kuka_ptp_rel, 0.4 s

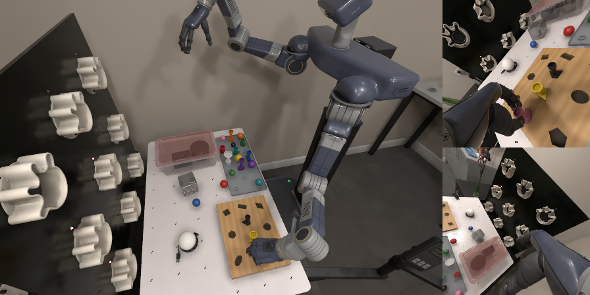R joints 23 110 -35 56 72 -109 3, 552 -149 571, 0 0 -100, 85 52 0, 96, tips 15 -12 123, 21 106 124, 4 106 125, -13 107 122, -28 104 102. L joints 48 36 9 71 32 -96 -71, 447 508 80, 1 -1 -100, -93 37 -1, 18, tips 15 -31 124, 23 -63 126, 7 -64 125, -10 -42 57, -22 -42 52. Torso joints 616. Base. Camera 605 750 881, -10 -70 -70, -99 17 -3

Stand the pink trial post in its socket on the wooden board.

L: PTP_REL {A1 0.05, A2 -0.52, A3 0.04, A4 -0.81, A5 0.00, A6 1.06, A7 -0.80}
L: GRIP(2.7)
L: SET_thumb({thumb_x -0.3, thumb_y 2.1, thumb_z 0.9})
